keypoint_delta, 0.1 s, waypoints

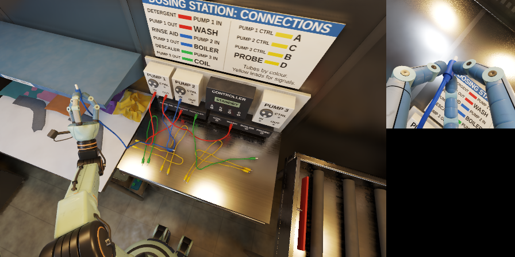R -393 475 389, -6 -60 80, 96 -26 -13, 11, tips 0 -14 146, 10 5 145, -12 8 145. Base. Camera 1909, -2 88 48, 100 2 0

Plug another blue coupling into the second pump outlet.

R480462503503494496482500500t500505498i496498498m506494496 B500500500
